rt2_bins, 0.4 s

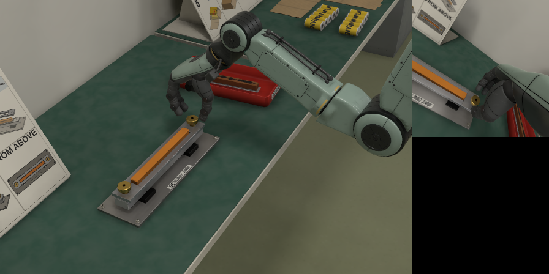R 618 144 941, 0 0 -100, 97 24 0, 41, tips 20 26 149, 31 87 150, 8 87 150, -13 48 79. Camera -263 870 1737, 60 -52 -61, -68 -74 -4

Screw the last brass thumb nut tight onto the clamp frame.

0 123 122 162 128 128 128 142 128 123 128 128 132 128 128 132 128 128 128 128
